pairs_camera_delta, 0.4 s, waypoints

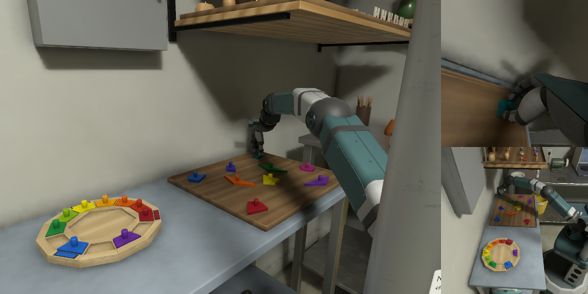R 151 18 1147, 3 95 31, -22 -29 93, 25, tips 15 27 125, 24 66 125, 7 66 125. Base. Camera 367, 1 -96 -28

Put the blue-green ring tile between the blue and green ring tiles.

position x=+0 y=+1 z=+0 rotation rx=+0.0 ry=-0.2 rz=+0.2 grip=-10 thumb thumb_x=+0 thumb_y=+6 thumb_z=-1 index index_x=+0 index_y=-4 index_z=+0 middle middle_x=+0 middle_y=-5 middle_z=+0 | base forward=+0 left=+0 turn_left=+0.0
